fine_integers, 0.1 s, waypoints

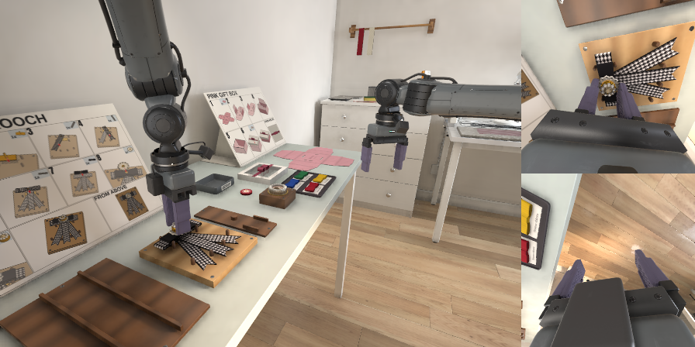R 463 12 74, 0 0 -100, 0 -100 0, 94. L 281 579 48, 0 1 -100, -86 -52 -1, 34. Base. Camera -258 500 344, 93 -16 -34, -17 -98 -1
46320,1188,7420,31415,0,-1,9400,28058,57934,4832,-27287,15412,41,3417,0,0,0

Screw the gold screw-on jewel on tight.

46321,1188,7429,31414,0,-1,9400,28057,57932,4834,-27300,15286,37,4096,6,49,1
